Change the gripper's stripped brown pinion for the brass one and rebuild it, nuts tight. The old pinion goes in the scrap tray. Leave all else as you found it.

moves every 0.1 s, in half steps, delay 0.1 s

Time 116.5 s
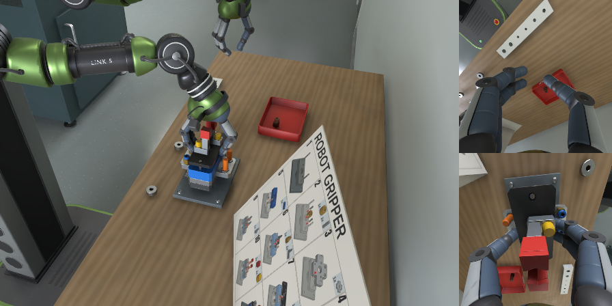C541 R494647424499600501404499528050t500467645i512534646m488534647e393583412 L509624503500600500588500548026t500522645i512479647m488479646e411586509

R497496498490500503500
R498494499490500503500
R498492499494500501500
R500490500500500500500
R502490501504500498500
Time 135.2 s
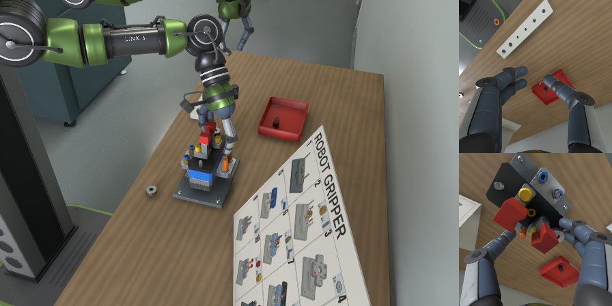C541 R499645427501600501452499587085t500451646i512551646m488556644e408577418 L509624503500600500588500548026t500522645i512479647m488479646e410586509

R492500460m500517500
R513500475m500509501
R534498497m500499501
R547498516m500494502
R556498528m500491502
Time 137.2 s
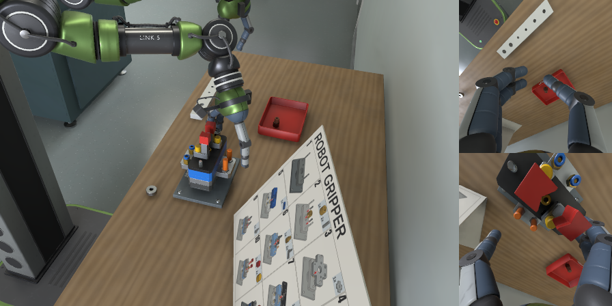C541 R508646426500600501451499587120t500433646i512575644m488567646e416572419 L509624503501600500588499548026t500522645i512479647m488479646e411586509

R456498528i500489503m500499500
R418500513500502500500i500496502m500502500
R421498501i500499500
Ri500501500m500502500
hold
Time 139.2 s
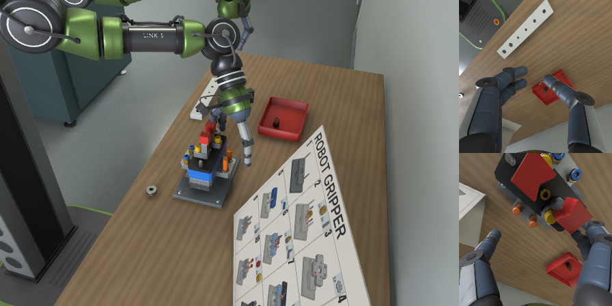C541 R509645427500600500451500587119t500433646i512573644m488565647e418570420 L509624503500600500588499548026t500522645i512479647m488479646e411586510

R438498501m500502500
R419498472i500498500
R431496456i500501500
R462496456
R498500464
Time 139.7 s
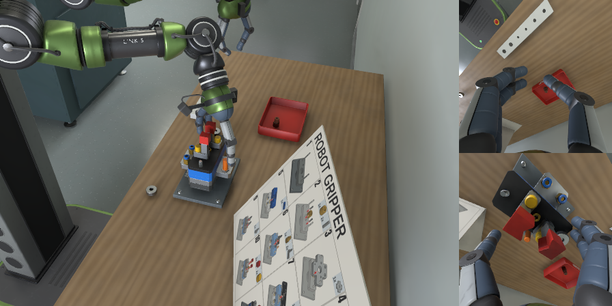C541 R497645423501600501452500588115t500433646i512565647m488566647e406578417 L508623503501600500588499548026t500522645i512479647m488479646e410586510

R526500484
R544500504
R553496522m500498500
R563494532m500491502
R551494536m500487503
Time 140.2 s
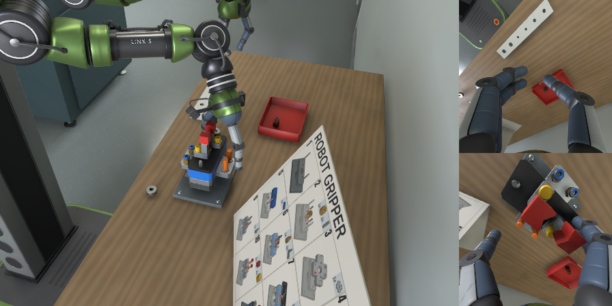C541 R505646424499600500451499587121t500433646i512571645m488572645e415572419 L509624503501600500588499548026t500522645i512479647m488479646e411586509

R528492540m500489503
R486494527i500489503m500497501
R440500499m500501500
R420500471i500498501
R432496454i500501500
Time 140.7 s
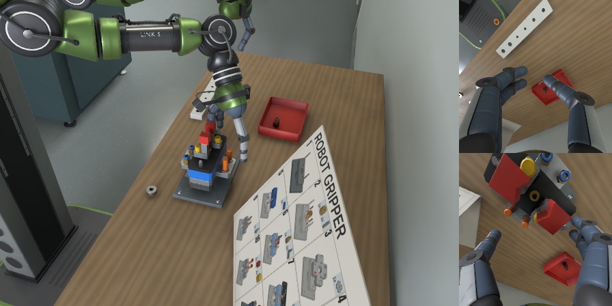C541 R502645428500600500452500588114t500433646i512564647m488564647e411575419 L509624503500600500588500548026t500522645i512479647m488479646e410586510

R465496456
R501498467m500501500
R529500486
R544500507
R553500522
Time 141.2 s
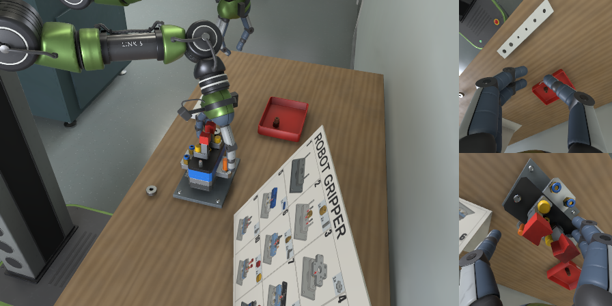C541 R500645421499600501452499587118t500433646i512565647m488571645e408577416 L509624503500600500588499548026t500522645i512479647m488479646e411586509

R561498528m500490503
R547498533m500487504
R528494540i500492502m500489503
R486494527i500488504m500498501
R438496498i500493502m500501500
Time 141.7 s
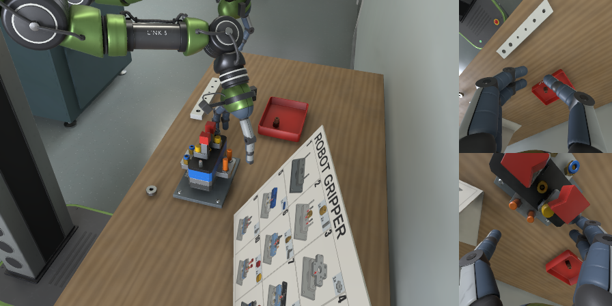C541 R510645429500600500452500587115t500433646i512568646m488563647e420569421 L509624503500600500588500548026t500522645i512479647m488479646e411586510

R419496470i500499500m500503499
R429494455
R463496455
R501500464
R530500485
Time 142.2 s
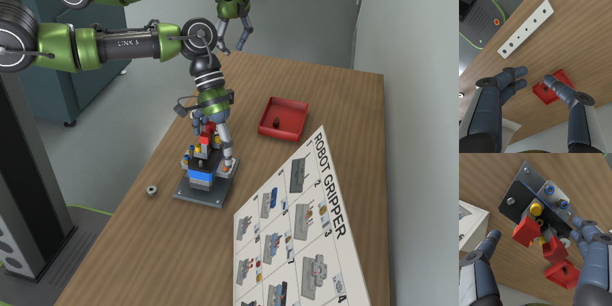C541 R497644422501600501452500588115t500433646i512565646m488565647e406578417 L508623503501600500588499548026t500522645i512479647m488479646e410586510

R544500507
R554496524
R561494531m500490503
R549494532m500486504
R528492540i500493502m500488504
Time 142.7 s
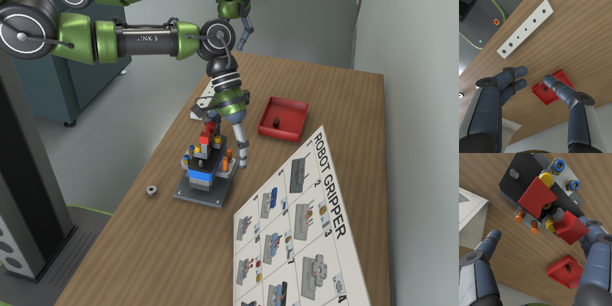C541 R508645426500600500451499587120t500433646i512575643m488567646e418571420 L509624503501600500588499548026t500522645i512479647m488479646e411586509

R484494533i500488504m500497501
R433496519i500491503m500501500
R416496504i500498501m500503499
R438494498i500501500
hold
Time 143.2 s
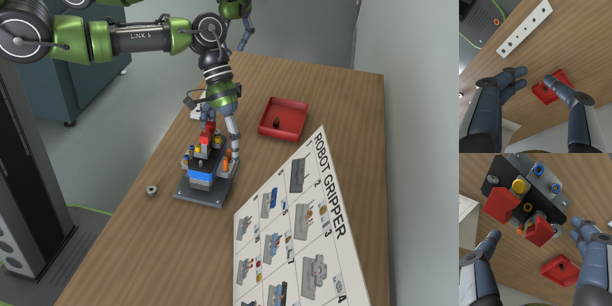C541 R500644430500600500452500588114t500433646i512564647m488564647e410575420 L509624503500600500588500548026t500522645i512479647m488479646e410586510

hold
hold
hold
hold
R493500468
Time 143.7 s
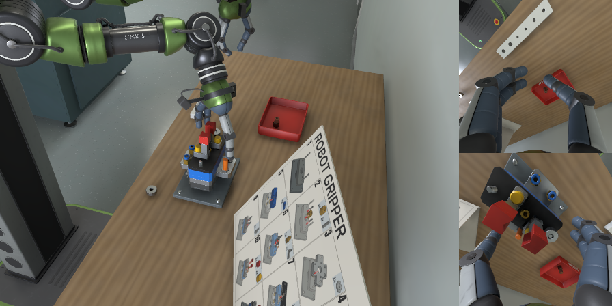C541 R499644430500600501452500588115t500433646i512565647m488565647e408576419 L509624503500600500588500548026t500522645i512479647m488479646e411586509

R491502440
R502504438
R520502461
R536500494
R547498516
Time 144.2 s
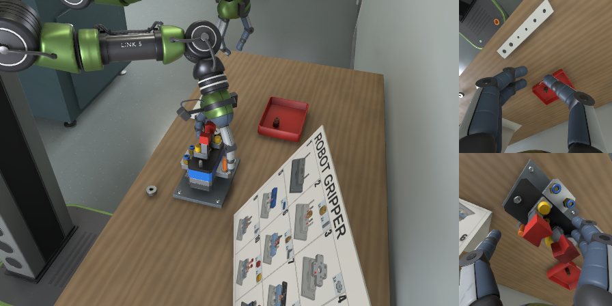C541 R499645421500600501452499588117t500433646i512565647m488569645e407577416 L509623503500600500588499548026t500522645i512479647m488479646e410586510

R560494530
R560494533m500486505
R540494538m500485505
R511492537i500489503m500492502
R461496514i500488503m500499500
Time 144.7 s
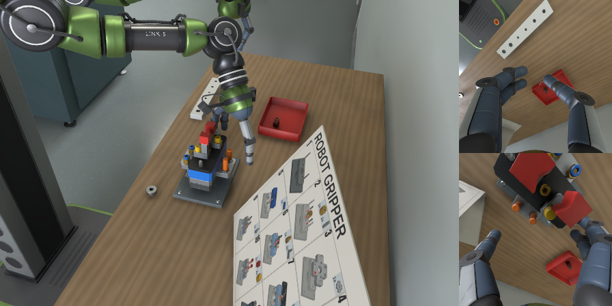C541 R510645428500600500451500587115t500433646i512568646m488563648e420569421 L509624503500600500588500548026t500522645i512479647m488479646e411586509

R424496486i500495501m500503499
R422496462i500499500
R445496454i500502500
R483500461
R516502474
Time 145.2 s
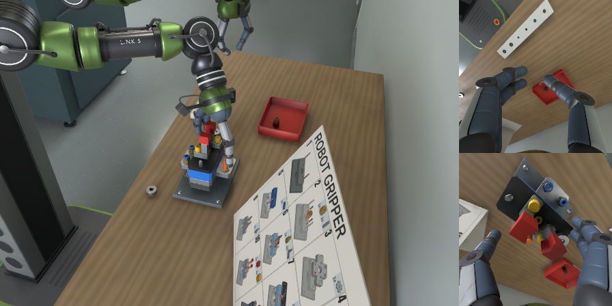C541 R497644422501600501452500588115t500433646i512565647m488565647e406578416 L508623503501600500588499548026t500522645i512479647m488479646e410586510

R538502498
R548500515
R558496529m500494502
R559494532m500487504
R540494538m500486504
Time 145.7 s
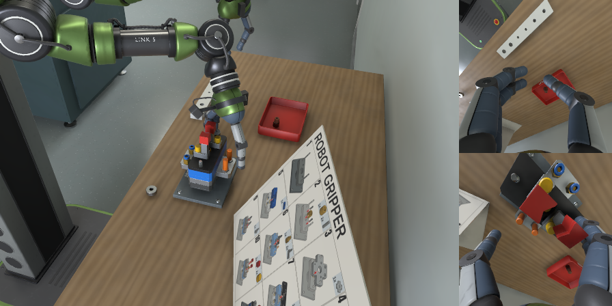C541 R507646425499600500451499587121t500433646i512575644m488569646e417571419 L509624503501600500588499548026t500522645i512479647m488479646e411586509

R511492537i500489503m500494502
R462496515i500489503m500501500
R426498487i500496501
R423498460i500500499
R443498450i500502500
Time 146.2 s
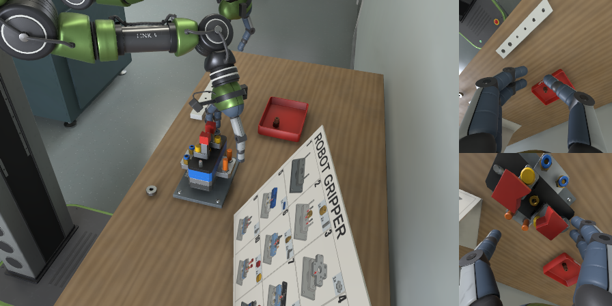C541 R502645428500600500452500588114t500433646i512564647m488565647e413573420 L509624503500600500588500548026t500522645i512479647m488479646e410586509

R482500456
R514502473i500501500
R537502497
R547500516
R558496529m500494502
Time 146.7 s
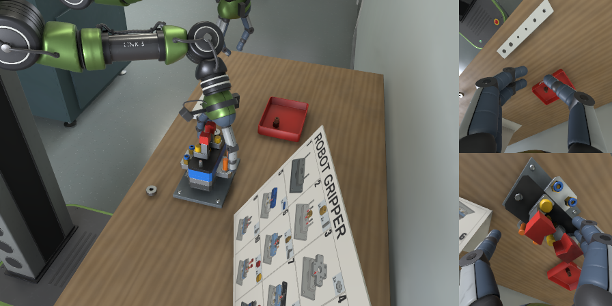C541 R501646421499600501451499587119t500433646i512565647m488574644e409576416 L509624503500600500588499548026t500522645i512479647m488479646e411586509

R557494533m500487504
R540494538m500486504
R512492535i500490503m500493501
R465498512i500489503m500499500
R427500483i500496501m500503499
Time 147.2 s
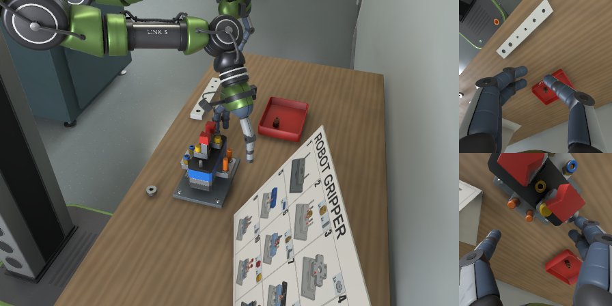C541 R508645429500600500452500588113t500433646i512566647m488562647e418570421 L509624503500600500588500548026t500522645i512479647m488479646e411586509

R424498459i500499500
R446496452i500501500
R484496460
R516500474i500501500
R540500496
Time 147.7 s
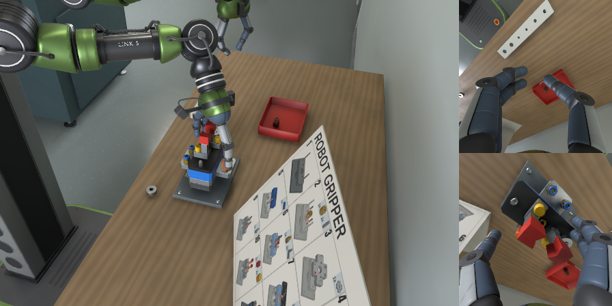C541 R498645421501600501452500588115t500433646i512565647m488565646e406578416 L508623503501600500588499548026t500522645i512479647m488479646e410586510

R550498516
R560494530m500493503
R559494534m500485505
R540494540m500484505
R510494541i500490503m500492502
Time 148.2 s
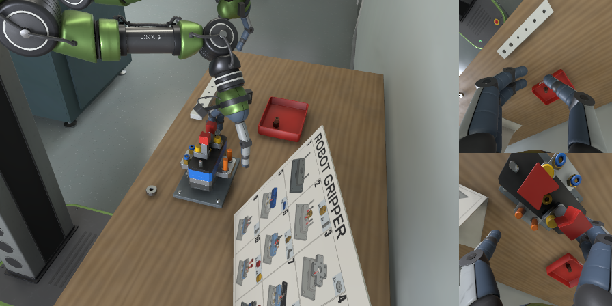C541 R509645427500600500451500587119t500433646i512574644m488565647e419569420 L509624503501600500588499548026t500522645i512479647m488479646e411586510

R455498529i500488503m500499500
R415498513i500496501m500503499
R420498502i500499500
Ri500502500
hold
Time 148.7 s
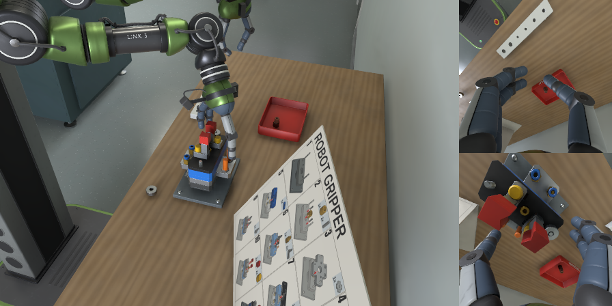C541 R498645431501600501452500588114t500433646i512564647m488565647e408576420 L508623503501600500588499548026t500522645i512479647m488479646e410586510

hold
hold
hold
hold
R491496467
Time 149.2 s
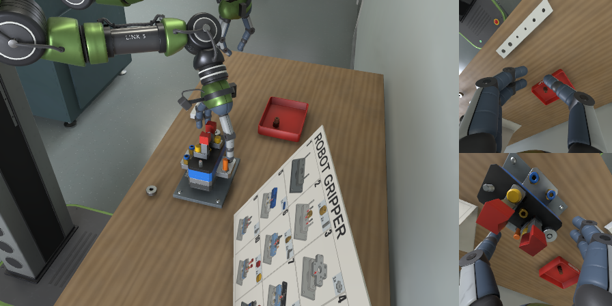C541 R499645431500600501452500588115t500433646i512566647m488565647e408576420 L509624503500600500588500548026t500522645i512479647m488479646e410586510

R491496440
R503498436
R520498461
R537498492
R547496513
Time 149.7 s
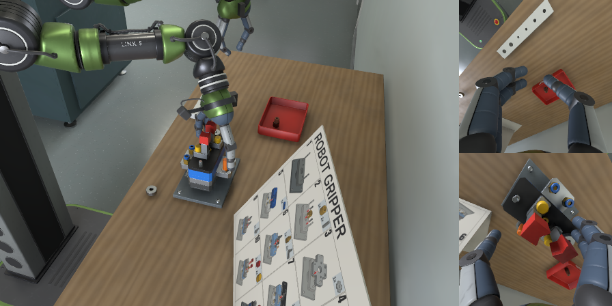C541 R499645421500600501452499588117t500433646i512566647m488569645e407577416 L509624503500600500588499548026t500522645i512479647m488479646e410586510

R558494529m500493502
R560494533m500487504
R540498538m500486504
R515494538i500490503
R461498514i500489503m500499501
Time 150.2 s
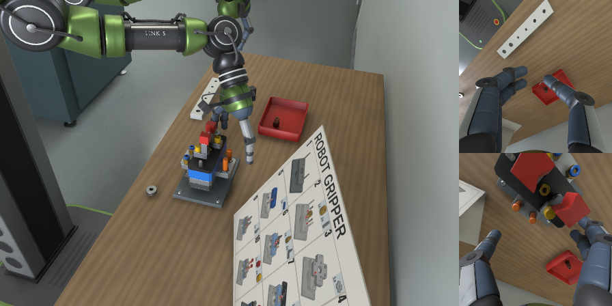C541 R510645428500600501451499587117t500433646i512571645m488563647e419569420 L509624503500600500588499548026t500522645i512479647m488479646e411586509

R426496490t500504500i500493501m500499500
R431496483501494498500t500504501i500497501m500499500
R463496493501484498500t500512502i500493502m500491501
R491498509500472500500t500504499i500497499m500497499
R505500518499464502500t500506499i500493499m500494499
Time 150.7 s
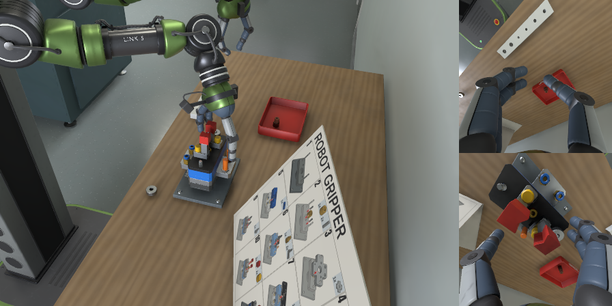C541 R500644428501600501447500585102t500441647i512560648m488558648e408576418 L508623503501600500588499548026t500522645i512479647m488479646e410586510

R507500522499458502500t500508499i500492499m500491499
R505498523500456500500t500511500i500490500m500489500
R499498522501456498500t500512500i500489500m500488500
R495498518501456498500t500511500i500489500m500488500
R490500515501456498500t500511500i500489500m500488500
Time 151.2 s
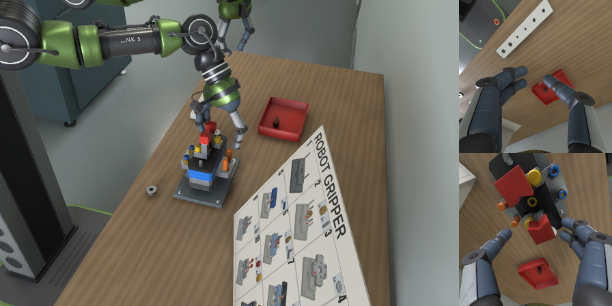C541 R501644433500600501422499563076t500453646i512548647m488546647e406578418 L509624503500600500588500548026t500522645i512479647m488479646e410586510

R488502514501456498500t500512500i500489500m500488500
R489502512501458498500t500512500i500488500m500488500
R489504512500462500500t500512500i500488500m500488500
R491502509500470500500t500506500i500488500m500495500
R491500506500478500500t500506500i500494500m500494500
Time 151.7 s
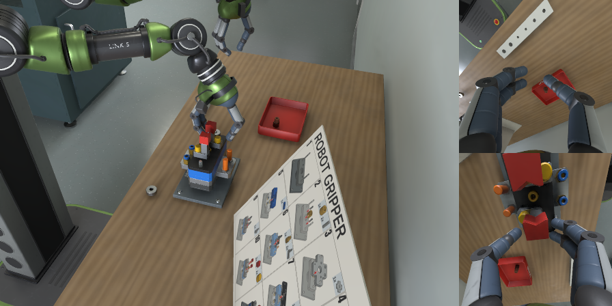C541 R499645436500600500406500533041t500471646i512530647m488528647e400580417 L509624503500600500588500548026t500522645i512479647m488479646e410586510

Ri500494500
Rt500508498i500496499m500494499
Rt500502500i500498500m500499500
Rt500504500i500495500m500496500
Rt500504500i500495500m500495500
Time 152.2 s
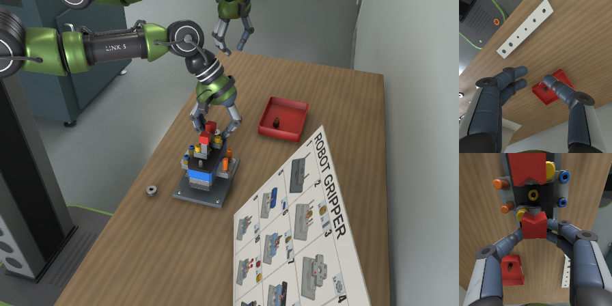C541 R498645436500600501404500528030t500477645i512524647m488523647e399581416 L509624503500600500588500548026t500522645i512479647m488479646e410586510

Rt500505500i500495500
Rt500505500i500494500m500495500
Rt500504500i500495500m500495500
Rt500502499i500498499m500498499
Rt500512495i500490496m500490496
Rt500521490i500483493m500483493
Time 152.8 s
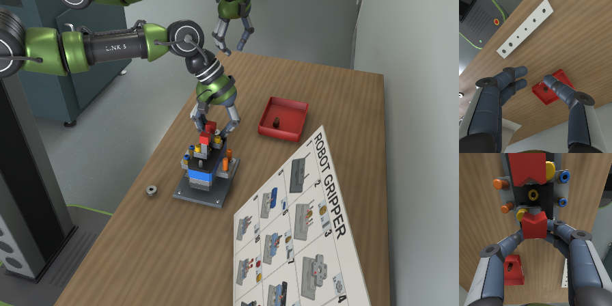C541 R498645436500600501404500528019t500482645i512518647m488518647e399581416 L509624503500600500588499548026t500522645i512479647m488479646e410586510

Rt500523488i500481492m500482492
R498498499500506500500t500524488i500481492m500481492
R497498500501516498500t500523488
R497496500501526498500t500523488i500480491m500480491
R496496499500536500500
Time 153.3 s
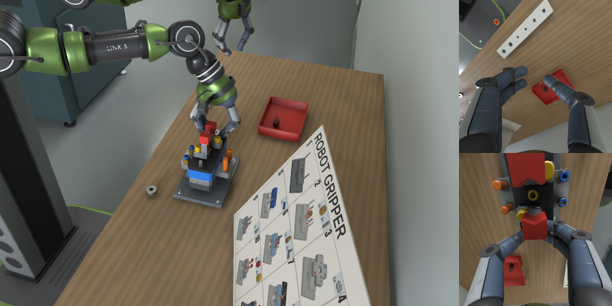C541 R498646436500600501405499532015t500485644i512517646m488517646e399580416 L509624503500600500588500548026t500522645i512479647m488479646e410586510

R496498499500540500500
R496498499498542499500t500524487m500479491
R496498499498540499500
R497498498500536500500
R497498498500524500500
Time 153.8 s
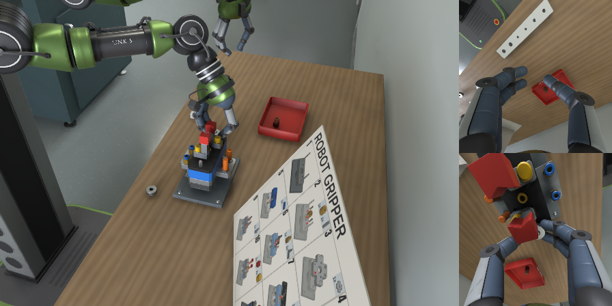C541 R498646436500600501418500557015t500484644i512516646m488517646e402579418 L509624503500600500588500548026t500522645i512479647m488479646e410586510

hold
hold
Rt500525486i500480491m500478490
R498498499500502500500
hold
Rt500525487i500479491
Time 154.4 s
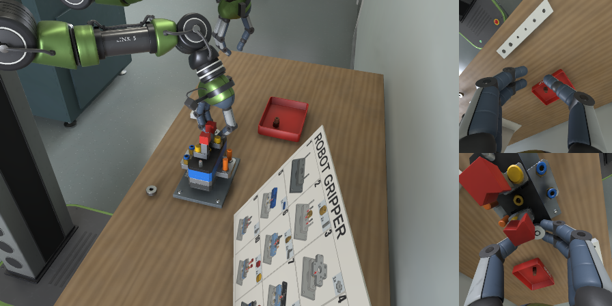C541 R498646436500600501424499565015t500485643i512516646m488517646e404578419 L509624503500600500588500548026t500522645i512479647m488479646e410586510

Rt500519491i500484494m500483493
Rt500507497i500494498m500494498
Rt500499500i500501500m500501500
Rt500498500i500502500m500502500
R497494500t500497500i500503500m500503500
R497476500t500496500i500504500m500503500
R497450500m500503500
R498416499i500503500
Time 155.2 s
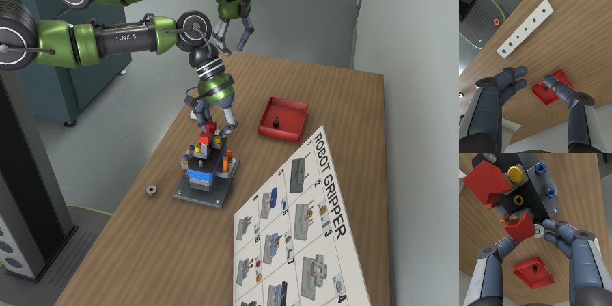C541 R498642436500600501425500566025t500479644i512521646m488522646e403578419 L509624503500600500588500548026t500522645i512479647m488479646e410586510

R496396495t500495501i500505500m500504500
R488406469500504500500t500492501i500507500m500506500
R473432437500508500500t500493501i500505500m500504500 L496498495t500501500
R461464406500512500500t500489501i500510501m500510501 L486502478500502500500
R453486386500512500500t500495501i500504501m500504501 L475504453500504500500i500499500m500499500
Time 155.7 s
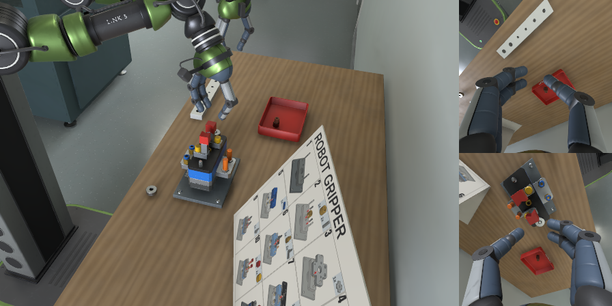C541 R495624427501600501427500569040t500471645i512528646m488528646e399581416 L509624502500600500588500548026t500522645i512479647m488479646e410586509

R448496375499514502500t500489500i500511500m500511500 L460508425500506500500
R448498373499514502500t500497500i500503500m500503500 L449508405500508500500t500501500i500498500m500498500
R450498377500514500500t500489500i500511500m500511500 L443512394500510500500
R453500383500514500500t500497500i500503500m500503500 L440514387500510500500t500502500
R455500383499514502500t500489500i500511500m500511500 L439514386498510499500t500501500i500499500m500499500
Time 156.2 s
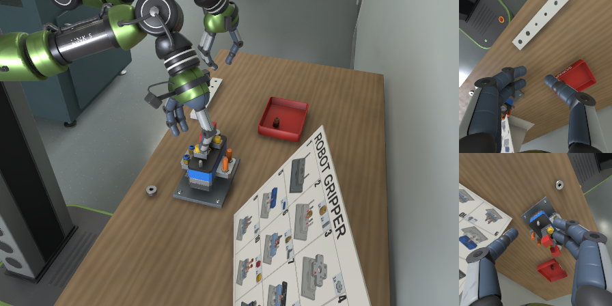C541 R485624402501600501434499575060t500461646i512538647m488538647e390584409 L499626484501600501590499543029t500523645i512477647m488477646e406587509

R457500381497514500500t500497500i500504500m500503500 L438514387499510502500t500501500i500499500m500499500
R453500379498514499500t500489500i500511500m500511500 L436512389499510502500t500501500m500499500
R450502379498514499500t500497500i500504500m500504500 L438508387499508502500i500498500m500498500
R450500379500514500500t500489500i500511500m500511500 L439508386498508499500t500501500i500499500m500499500
R453500379499514502500t500496500i500504500m500504500 L439510386498510499500t500502500i500498500m500498500
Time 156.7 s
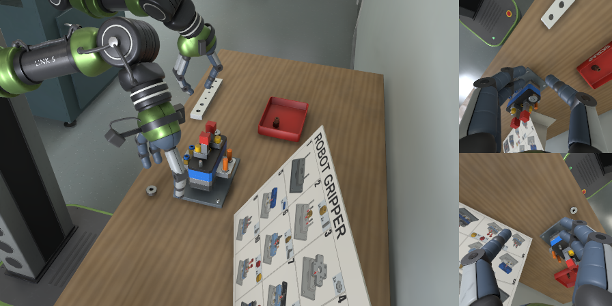C541 R474624373501600501444499583081t500450646i512549647m488548647e380586403 L484629456501600501593499536033t500525645i512476647m488476647e404587507

R454500384499512502500t500489500i500511500m500511500 L438512387499510502500i500499500m500499500
R457502394497512500500t500496499i500505499m500505499 L438514390499510502500i500498500m500498500
R464500416498510499500t500488499i500512499m500512499 L436516389499510502500i500499500m500499500
R472498439498508499500t500483500i500517500m500517500 L438516387499510502500t500501500i500499500m500499500
R483496466t500486501i500516500m500516500 L439520389499510502500i500499500m500499500
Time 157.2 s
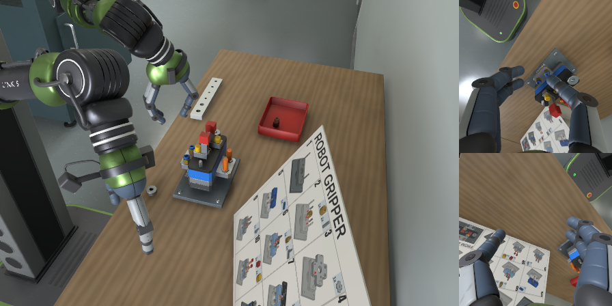C541 R465625351501600501451499587112t500435645i512564647m488564647e379586400 L470633430501600501596499528036t500527645i512474647m488474647e407586498

Rt500490500 L442528395499508502500
R497498498 L452556415497508500500
L465586439
L480604466
L492604487
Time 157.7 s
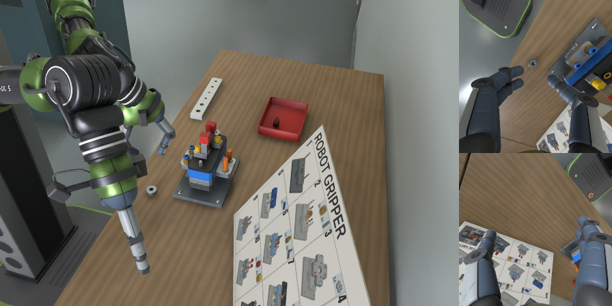C541 R464625348501600501452500588126t500425645i512574647m488574647e379586400 L461645413501600501597499523037t500528645i512473647m488473647e409583488

L498584499
L500558503
L500528503
L499512504
hold
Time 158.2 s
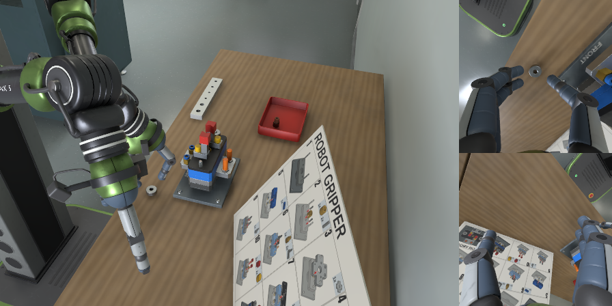C541 R464625349501600501452500588126t500425645i512574647m488574647e379586400 L460659412500600500597500523037t500528645i512473647m488473647e410582484

L500500503
hold
L500498503
L498498503
hold
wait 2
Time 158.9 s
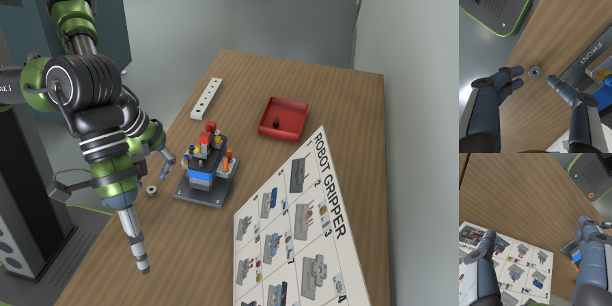C541 R464625349501600501452500588126t500425645i512574647m488574647e379586400 L461660412501600500597500523037t500528645i512473647m488473647e410582484

hold
hold
R499498504 L499500504
R501498506
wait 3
L503512500499500504500
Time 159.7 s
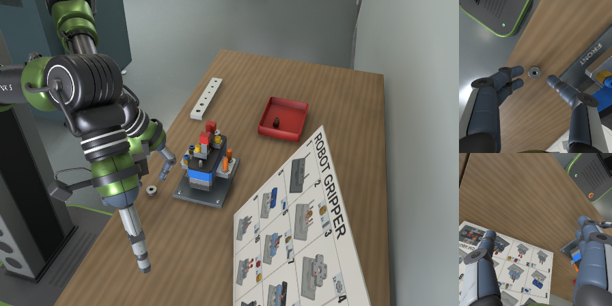C541 R465625349501600501452500588126t500425645i512574647m488574647e379586400 L461660412501600500597500523037t500528645i512473647m488473647e410582485

L505526496498500506500
L506534495498500506500
L502532497
L501526498499500502500
L499522502
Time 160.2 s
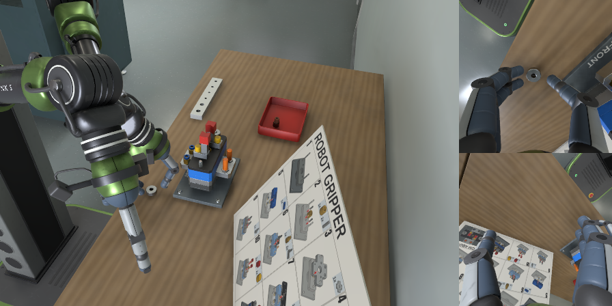C541 R465625349501600501452500588126t500425645i512574647m488574647e379586400 L462666411497600499597503523037t500528645i512473647m488473647e412581482

L499512502
L499506502
hold
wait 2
Lt500496500i500505500m500505500
hold
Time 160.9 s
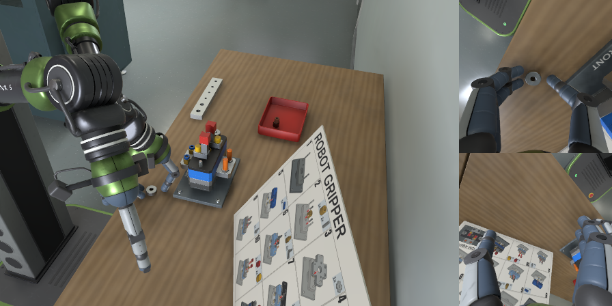C541 R465625349501600501452500588126t500425645i512574647m488574647e379586400 L462668411497600499597503523037t500527645i512473647m488473647e413580480

Lt500496500i500505500m500505500
Lt500496500i500506500m500505500
Lt500496500i500505500m500505500
Lt500496500i500506500m500505500
Lt500496500i500506500m500505500
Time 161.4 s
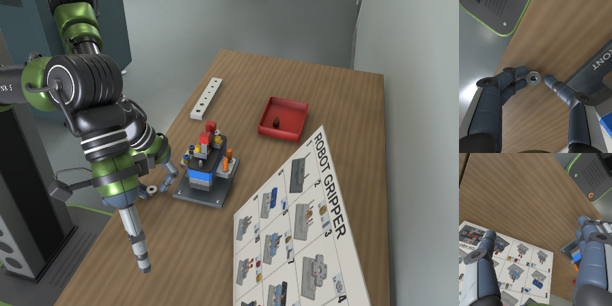C541 R465625349501600501452500588126t500425645i512574647m488574647e379586400 L462668411497600499597503523024t500522645i512481647m488481647e413580480

Lt500496500i500506500m500505500
Lt500498500i500501499m500505500
Lt500499500i500502499m500501500
Lt500496499i500504499m500502499
Lt500493498i500507498m500505498
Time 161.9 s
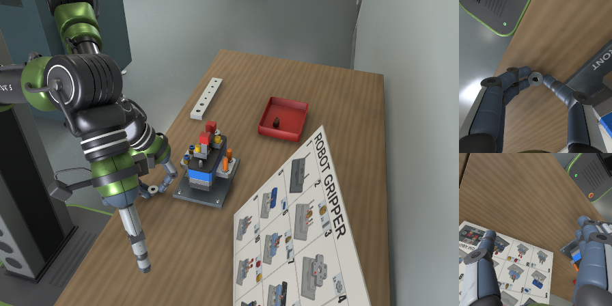C541 R465625349501600501452500588126t500425645i512574647m488574647e379586400 L462668411497600499597503523019t500520646i512484647m488485647e413580480

Lt500491497i500508497m500507497
hold
Lt500491497
Li500507498
hold
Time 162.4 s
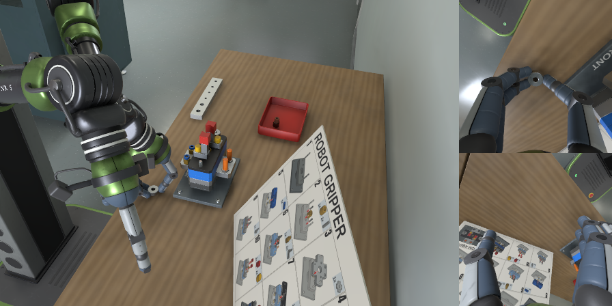C541 R465625349501600501452500588126t500425645i512574647m488574647e379586400 L462668411497600499597503523017t500519645i512485646m488485646e413580480

hold
L498482503
L498460503
L498432503
L498414503
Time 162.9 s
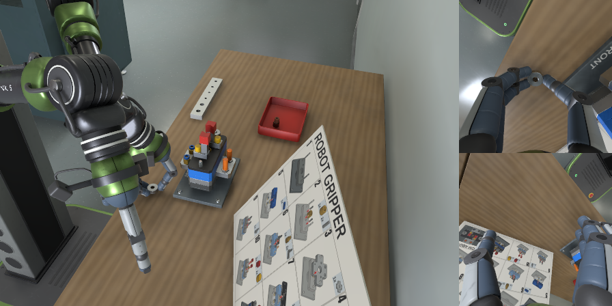C541 R465625349501600501452500588126t500425645i512574647m488574647e379586400 L462665411497600499597503523017t500519645i512485647m488485646e412581482

L501394506
L509382504
L538394505
L570416501
L602448501
